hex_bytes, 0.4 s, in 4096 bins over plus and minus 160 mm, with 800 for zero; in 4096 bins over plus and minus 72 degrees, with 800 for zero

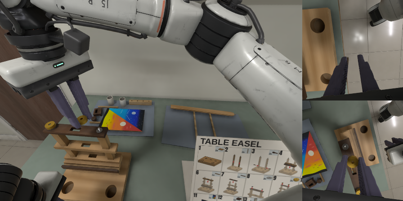R -181 241 216, -1 100 0, -50 0 -87, 23. L -241 477 52, 0 100 0, 0 0 -100, 24. Base. Head -20 40. Camera 1377, 0 64 77, 100 0 0

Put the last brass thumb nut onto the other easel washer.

7FC80D7F6800800800FF180180A801800800800D0F800800774800800
